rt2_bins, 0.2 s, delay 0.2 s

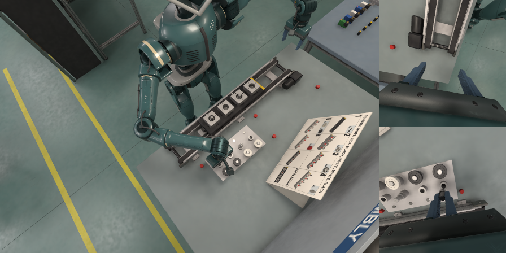R 532 -265 1018, 1 0 -100, 0 -100 0, 13. L 320 430 1071, 0 0 -100, -100 0 0, 80. Base. Camera 682 -409 1943, -37 15 -92, 62 77 -13

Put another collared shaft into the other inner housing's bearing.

0 102 155 129 128 119 128 255 128 128 128 128 128 128 70 128 128 128
